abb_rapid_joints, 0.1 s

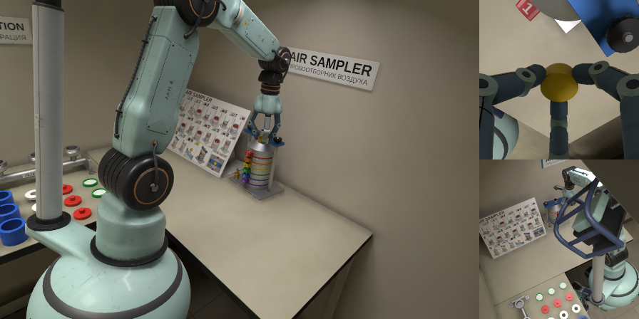R joints 15 6 100 3 63 77, 416 -113 244, 0 -1 -100, -6 -100 1, 28, tips 0 -22 146, 19 11 146, -19 11 146. Torso joints 202. Base. Camera -434 -408 586, 82 36 -43, 44 -89 10
MoveAbsJ [15.4,6.0,100.3,2.8,63.4,77.1], vmax, fine, tool0;
g_MoveTo 28.0;
Set_thumb [0.0,-21.9,145.8];
Set_index [19.3,10.7,145.8];
Set_middle [-19.2,10.8,145.9];
Set_torso [201.5];
Set_base [0.0,0.0,0.0];

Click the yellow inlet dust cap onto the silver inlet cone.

MoveAbsJ [13.0,9.3,91.5,2.2,68.7,78.7], vmax, fine, tool0;
g_MoveTo 13.1;
Set_thumb [0.0,-7.5,139.4];
Set_index [-0.3,-0.1,135.6];
Set_middle [0.3,-0.1,135.6];
Set_base [-0.1,0.0,0.0];
